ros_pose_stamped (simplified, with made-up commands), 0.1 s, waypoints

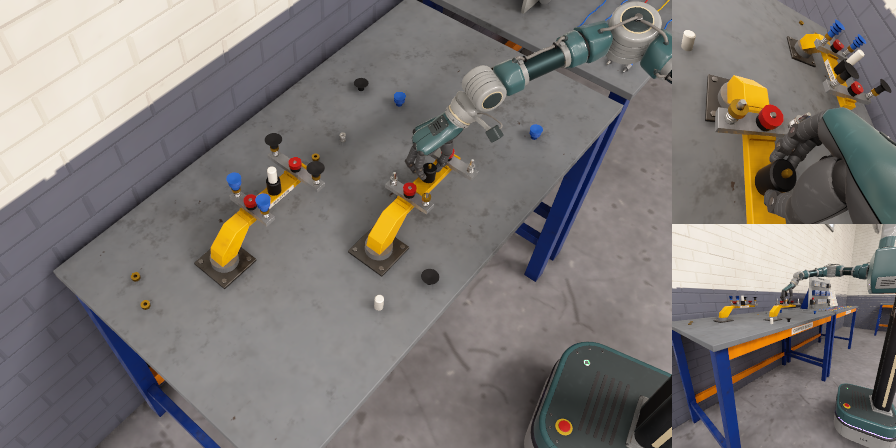R 657 28 992, 0 3 -100, 69 72 2, 23, tips 14 26 125, 25 64 126, 6 65 124, -10 43 57, -22 41 51. Base. Camera 361 972 2155, 29 -50 -82, -88 -48 -2
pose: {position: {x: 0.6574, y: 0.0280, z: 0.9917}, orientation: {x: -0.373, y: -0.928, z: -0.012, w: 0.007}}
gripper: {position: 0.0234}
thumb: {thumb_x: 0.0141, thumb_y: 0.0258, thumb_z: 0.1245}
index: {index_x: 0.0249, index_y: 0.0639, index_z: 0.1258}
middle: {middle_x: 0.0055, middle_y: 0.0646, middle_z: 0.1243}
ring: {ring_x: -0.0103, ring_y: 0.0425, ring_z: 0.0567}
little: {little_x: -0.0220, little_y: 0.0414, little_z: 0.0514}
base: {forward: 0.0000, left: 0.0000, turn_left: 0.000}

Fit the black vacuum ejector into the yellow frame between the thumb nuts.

pose: {position: {x: 0.6575, y: 0.0279, z: 0.9831}, orientation: {x: -0.374, y: -0.928, z: -0.011, w: 0.005}}
gripper: {position: 0.0096}
thumb: {thumb_x: 0.0174, thumb_y: 0.0534, thumb_z: 0.1156}
index: {index_x: 0.0222, index_y: 0.0501, index_z: 0.1211}
middle: {middle_x: 0.0054, middle_y: 0.0538, middle_z: 0.1198}
ring: {ring_x: -0.0103, ring_y: 0.0435, ring_z: 0.0557}
little: {little_x: -0.0221, little_y: 0.0415, little_z: 0.0510}
